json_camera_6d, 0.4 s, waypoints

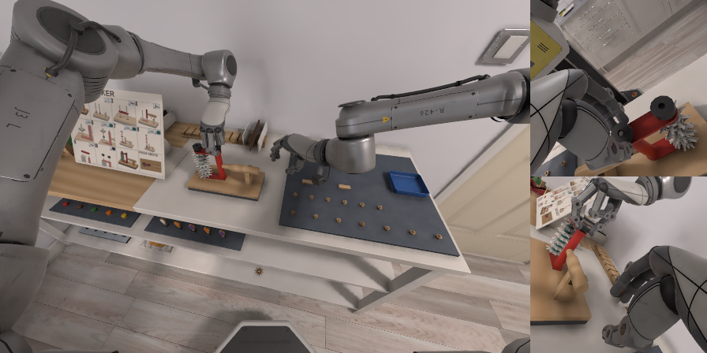R 53 -40 590, -28 41 87, -62 -77 16, 40, tips 14 23 134, 26 79 135, 7 79 136, -11 43 71. L -157 -93 605, 0 71 70, 16 -69 70, 23, tips 15 -31 134, 25 -70 135, 6 -70 135, -11 -46 61. Base. Head 0 46. Camera 530, 0 -70 -72
{"right": {"position": [0.053, -0.040, 0.590], "rotation": [-0.731, 0.495, -0.469, -0.621, -0.767, 0.158], "gripper": 0.040, "thumb": [0.014, 0.023, 0.134], "index": [0.026, 0.079, 0.135], "middle": [0.007, 0.079, 0.136], "ring": [-0.011, 0.043, 0.071]}, "left": {"position": [-0.157, -0.093, 0.605], "rotation": [-0.988, -0.108, 0.111, 0.155, -0.693, 0.704], "gripper": 0.023, "thumb": [0.015, -0.031, 0.134], "index": [0.025, -0.070, 0.135], "middle": [0.006, -0.070, 0.135], "ring": [-0.011, -0.046, 0.061]}, "base": [0.000, 0.000, 0.000], "head": [0.002, 0.797]}

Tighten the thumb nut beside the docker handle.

{"right": {"position": [0.054, -0.040, 0.590], "rotation": [-0.731, 0.496, -0.469, -0.622, -0.767, 0.158], "gripper": 0.040, "thumb": [0.014, 0.022, 0.134], "index": [0.026, 0.079, 0.135], "middle": [0.007, 0.079, 0.136], "ring": [-0.011, 0.043, 0.071]}, "left": {"position": [-0.156, -0.088, 0.604], "rotation": [-0.988, -0.112, 0.107, 0.155, -0.711, 0.686], "gripper": 0.008, "thumb": [0.017, -0.045, 0.130], "index": [0.025, -0.065, 0.133], "middle": [0.006, -0.065, 0.133], "ring": [-0.011, -0.047, 0.060]}, "base": [0.000, 0.000, 0.000], "head": [0.003, 0.797]}
